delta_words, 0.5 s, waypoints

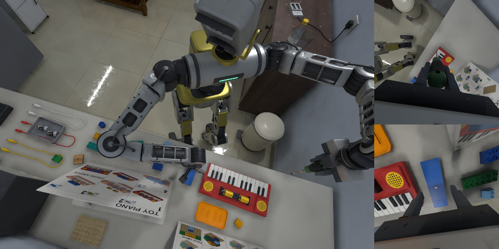R 75 868 163, 0 100 0, -93 0 36, 66. L 457 584 116, 0 100 1, 9 0 -100, 32. Base. Camera 937, 5 92 40, 100 -6 0

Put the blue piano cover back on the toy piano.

R right 2 down 43 near 1 cw 1 L right 0 close 10 B500500500
